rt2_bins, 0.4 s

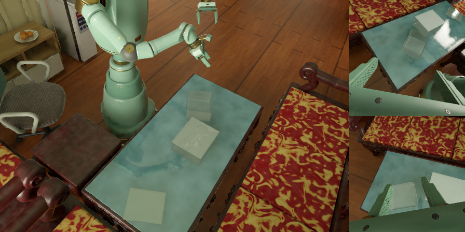R 607 21 512, 56 32 -76, 49 -87 -1, 56. L 389 433 472, 50 -50 -71, -71 -70 0, 110. Camera 996 -1026 1354, -30 56 -77, 83 55 8

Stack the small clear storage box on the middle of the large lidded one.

0 128 128 122 128 128 128 125 128 128 122 128 128 128 0
